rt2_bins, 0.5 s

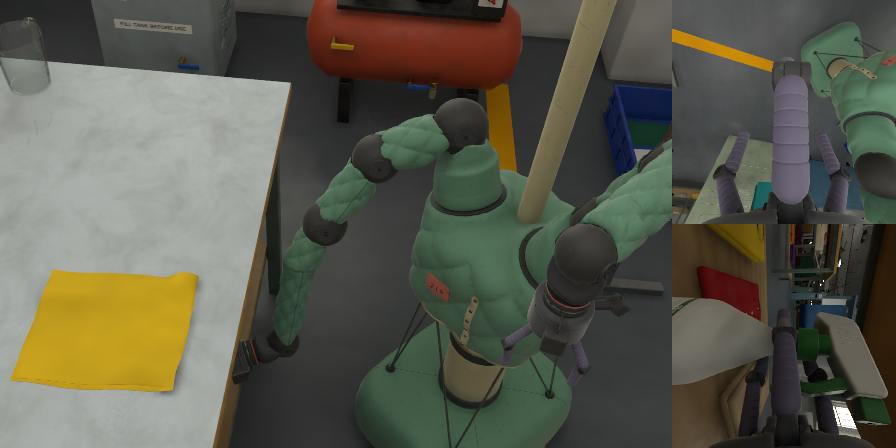R 647 -371 420, 91 -38 -17, 33 40 86, 44. L 369 303 1046, 0 0 -100, 0 -100 0, 102. Camera 1048 569 2027, -46 -50 -73, -77 64 4

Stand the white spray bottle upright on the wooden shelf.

0 128 128 130 128 128 128 44 128 128 128 128 128 128 0
